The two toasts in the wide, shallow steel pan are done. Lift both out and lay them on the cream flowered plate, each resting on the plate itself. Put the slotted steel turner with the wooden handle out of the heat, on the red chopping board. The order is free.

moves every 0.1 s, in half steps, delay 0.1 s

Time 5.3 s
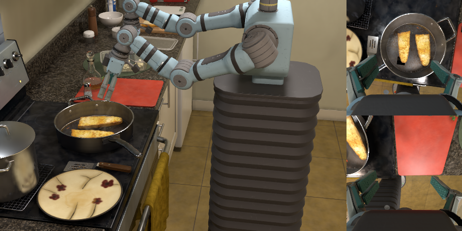C530 R455710743500600499516501599120e512672734 L436711664464593501502499600120e508687649

L500500500
R502510500e500510500 L500510500e500510500
R502524500e500526500 L500524500e500526500
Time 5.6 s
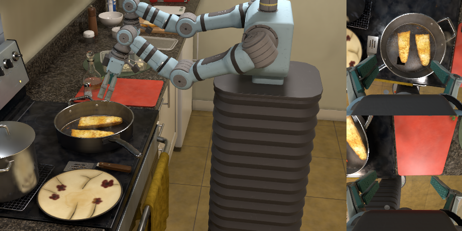C530 R455710743500600499516501599120e512672734 L436711664464593501501499600120e508687649

R500540500e500542500 L500540500e500542500
R500550500e500548500 L500550500e502550500
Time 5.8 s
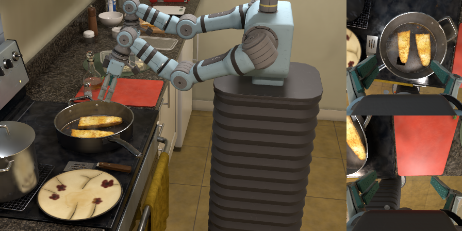C530 R456712743500600499516501599120e512675734 L436713664464593501501499600120e508690649

R500552500e502548500 L500552500e504550500
R500546500e500544500 L500546500e502546500
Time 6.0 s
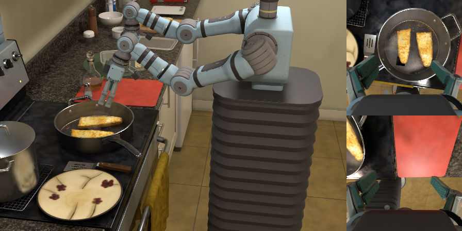C530 R456718743500600499516501599120e512680734 L436719664464593501501499600120e508695649

R500542500e500542500 L500542500e500544500
R500540500e500542500 L502540500e500544500
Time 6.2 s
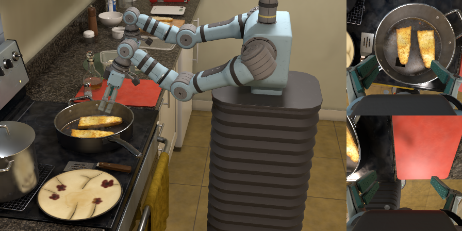C530 R455723743500600499516501599120e512685734 L436724664464593501501499600120e509700649

R502542500e500544500 L502542500e500544500
R502542500e500544500 L500544500e502544500
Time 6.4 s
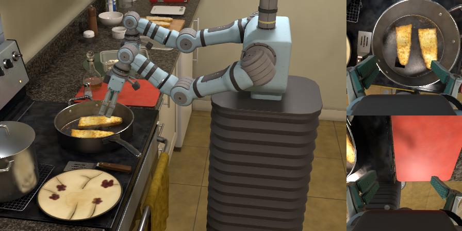C530 R455728743500600499516501599120e512689734 L436729664464593501501499600120e509705649

R500540500e500542500 L500540500e500542500
R500528500e498534500 L500526500e496536500
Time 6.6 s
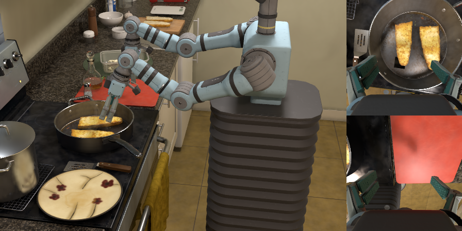C530 R456732743500600499516501599120e512694734 L436734664464593501501499600120e509709649

R500514500 L500514500
L500500500
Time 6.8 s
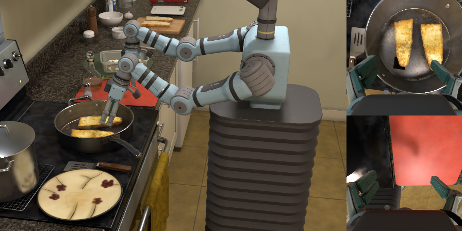C530 R455736743500600499516501599120e512698734 L436737664464593501501499600120e508714649

hold
hold
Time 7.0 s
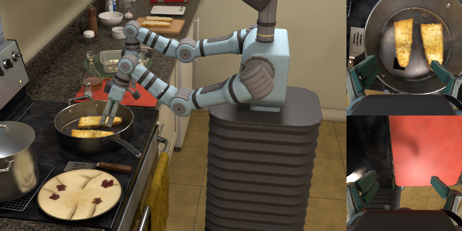C530 R455736743500600499516501599120e512698735 L436737664464593501501499600120e508714649

hold
L494506499498502502460
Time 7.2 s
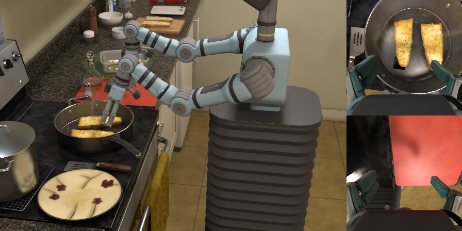C530 R455736743500600499516501599120e512698735 L436737664464593501501499600120e508714649

L486512497
L478520496498504500500
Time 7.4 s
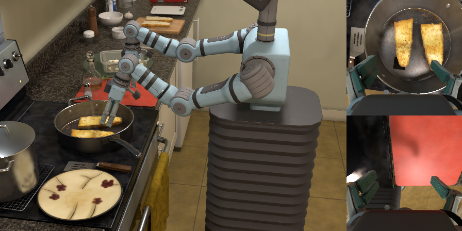C530 R455736743500600499516501599120e512698735 L436737664463593501502500600117e508714649

L470526497
L463534495
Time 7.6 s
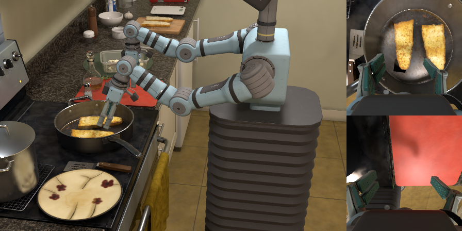C530 R455736743500600499516501599120e512698735 L433739664463593501503501600084e507713648

L461538495
L466540497502500502500
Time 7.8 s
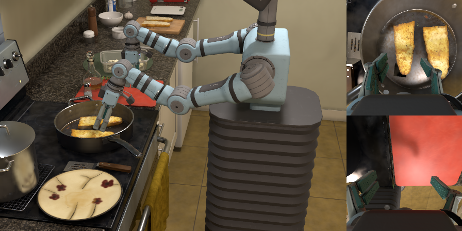C530 R455736743500600499516501599120e512699735 L430743663464593500503501600080e505710646

L470538499504498502500
L478534502
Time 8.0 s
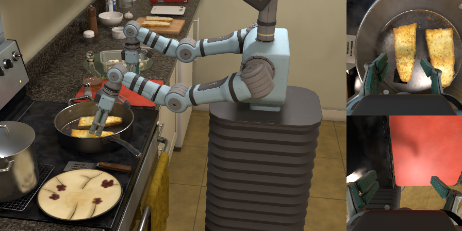C530 R455736743500600499516501599120e512699735 L426748663464593500503501600080e503708645

L484530503502498502500
L488526503
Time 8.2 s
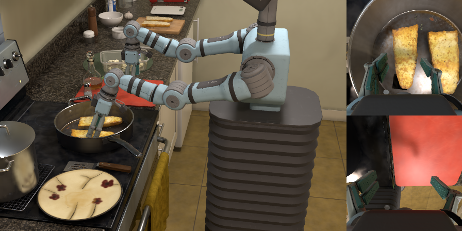C530 R455736743500600499516501599120e512699735 L423752663464593501503500600080e502705644

L490520503502498502500
L494510501
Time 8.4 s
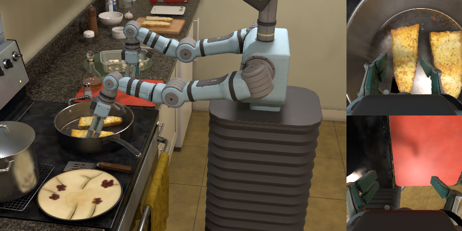C530 R455736743500600499516501599120e512699735 L422755663464593501502500600080e500702644

L498504500
hold
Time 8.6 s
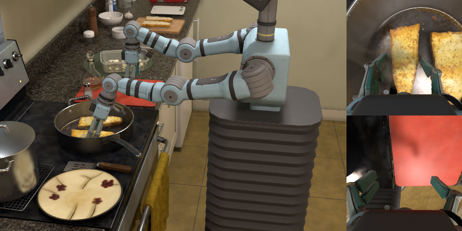C530 R455736743500600499516501599120e512699735 L421756663464593501501499600080e500701643

L500500500500500500467
hold
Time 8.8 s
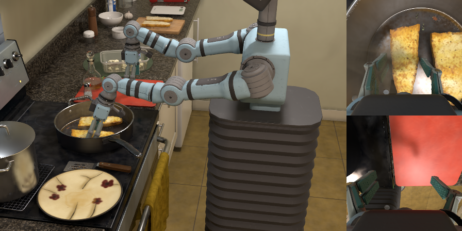C530 R455736743500600499516501599120e512698735 L421756663464593502501499600080e500701643

hold
hold
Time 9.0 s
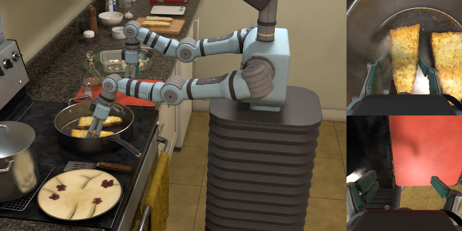C530 R455736743500600499516501599120e512698735 L421756663464593501501499600064e500700643

hold
hold
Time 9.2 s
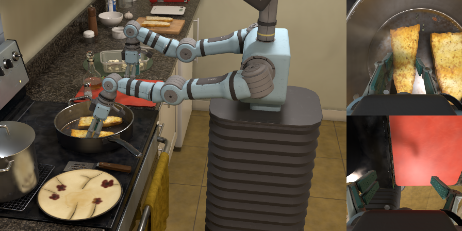C530 R456736743500600499516501599120e512698735 L421755663464593501501499600052e500700643

hold
hold
L500484502
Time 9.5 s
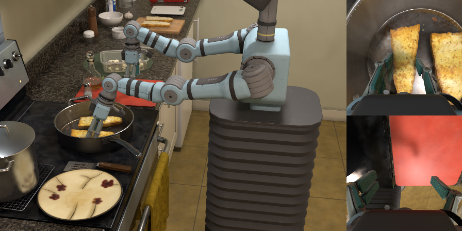C530 R455736743500600499516501599120e512699735 L421756663464593501501499600052e500700643

L500464502
L502450498
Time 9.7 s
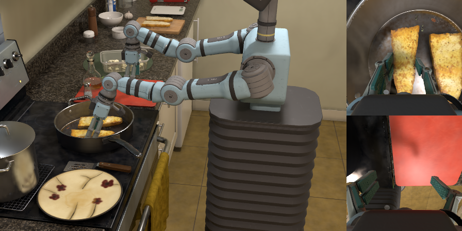C530 R455736743500600499516501599120e512699735 L421753663464593502501499600051e500700643

L507442487500500502500
L507432471
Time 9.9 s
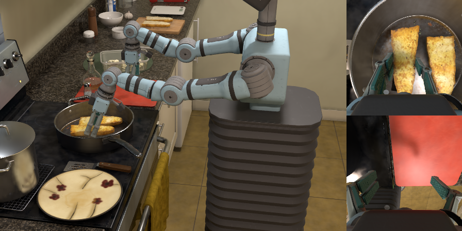C530 R455736743500600499516501599120e512698735 L421748663463593502502499600051e500701644

L508424457500498500500
L505418447498494498500
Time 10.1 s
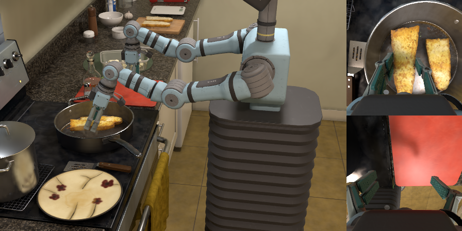C530 R455736743500600499516501599120e512698735 L422740659462592502501498600051e501703643

L501422444498492498500
L497432446498492496500
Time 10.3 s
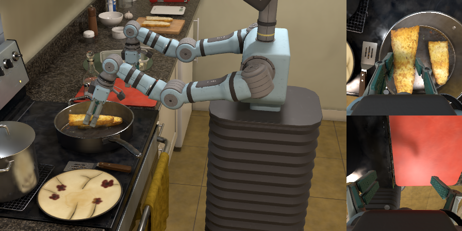C530 R455736743500600499516501599120e512698735 L423731654462592501499499600051e500703640

L498446452498492496500
L499466468
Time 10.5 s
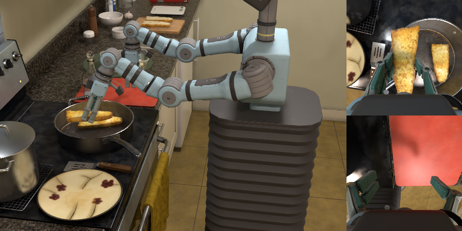C530 R455736743500600499516501599120e512698735 L422725648463593500496499600051e498699638

L501488488500498500500
hold
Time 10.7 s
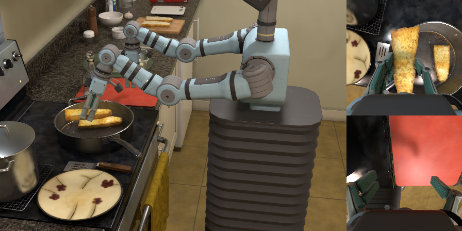C530 R455736743500600499516501599120e512698735 L422722646464593499495499600051e497696636

hold
R488504481501496508500 L502508478500498500500
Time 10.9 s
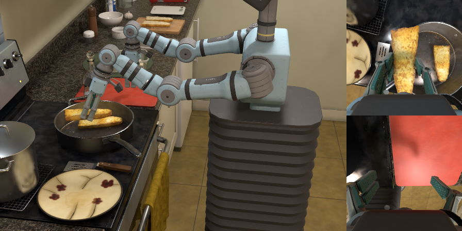C530 R455736743500600499516501599120e512699735 L423722646464593499495499600051e497697636

R476508462501490516493 L504514451502496500500
R473506442502486524500 L505522425504494498500
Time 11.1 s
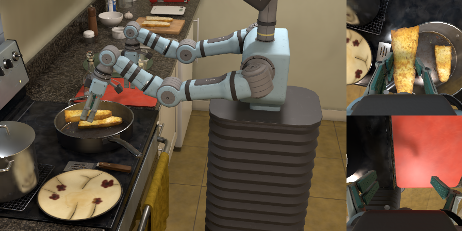C530 R454737740496600499514502599120e512699734 L423723643463593499494499600051e497698635

R472502430501486530478 L506526409504492498500
R477496422497486532500 L505528405504490498500
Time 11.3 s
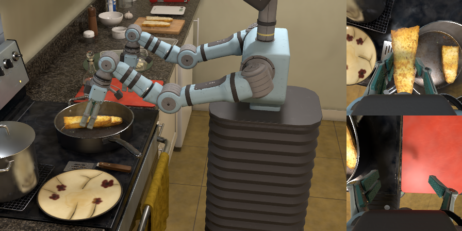C530 R451737734487599499509502600111e513704730 L423725634464593500491497600051e497701630

R480492415493486533483 L508532407502490498500
R482490417491488533500 L512534409500490498500
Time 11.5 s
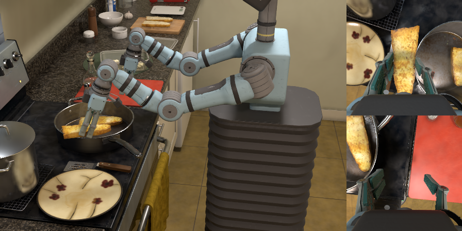C530 R449737725475597497503504600093e515709725 L424729624465594500488495599051e497704623

R483492423491490533500 L514534408500490500500
R486498431493492531500 L513534404500490500500
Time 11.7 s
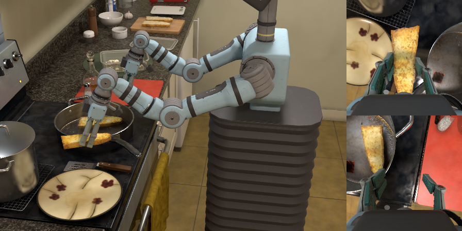C530 R447736716464593493499507600089e517714719 L425732614465594499484495599051e498708616

R487502443496494524500 L513532404500492500500
R493502467497496514500 L511532405500492500500
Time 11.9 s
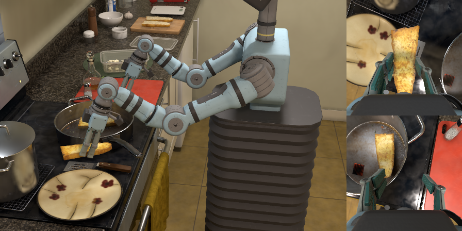C530 R446736710454588490495509599089e520718714 L427736604465594498481495598051e500711609

L509534405498490502500
R500502500 L510534407496490502500
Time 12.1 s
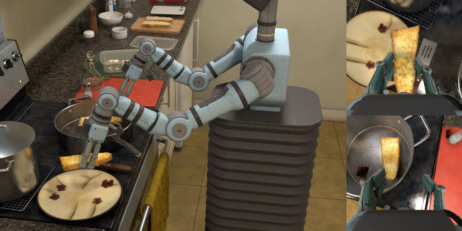C530 R445736707451586489494509599089e522720710 L428740593465594498478494597051e502712602

L510532407496490502500
R500500502 L510530411496490502500
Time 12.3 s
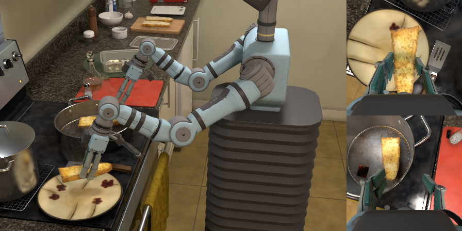C530 R445736707451586488494510599089e522721710 L429744584465594496475495597051e505713596

L509528419496492502500
L506530433494494501500
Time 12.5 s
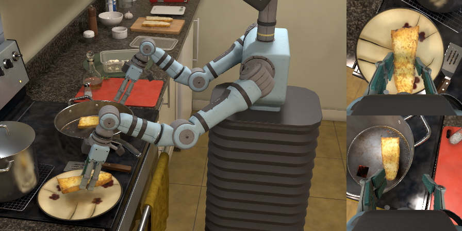C530 R445736707451586488494510599089e522721710 L430747574464593494472496596051e507713590

L505528447494494501500
L503524466494496501500
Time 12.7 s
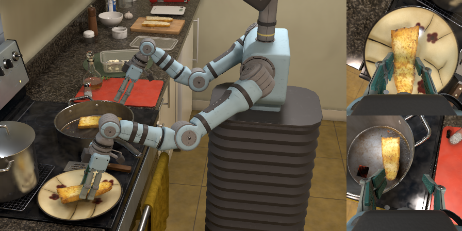C530 R445736707451586488493510599089e522721711 L431750567465593492470497595050e508712587

L502520480496498498527
hold
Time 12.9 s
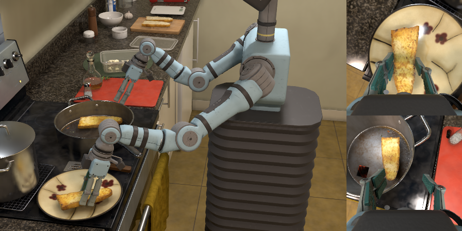C530 R445736707451586488494510599089e522721711 L431753564465593490469499595050e509712586

L502502500
hold
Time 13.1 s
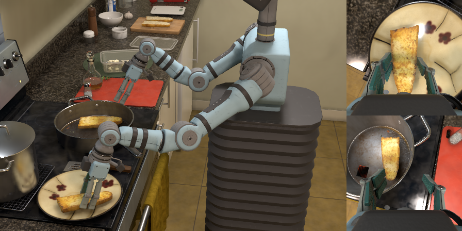C530 R445736707451586488494510599089e522721711 L431754563466593490469499595069e509712586

hold
hold
